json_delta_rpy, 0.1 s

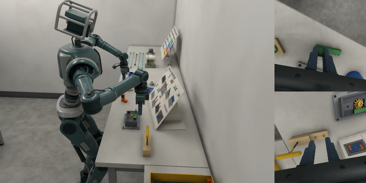R 344 -382 181, 0 0 -100, 23 97 0, 26. L 362 365 35, 0 0 -100, 1 100 0, 13. Base. Camera 107 -1448 851, 18 87 -45, 98 -19 2

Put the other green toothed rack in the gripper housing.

{"left": {"position": {"x": 0.0, "y": 0.0, "z": 6.9}, "grip": 0.00}}
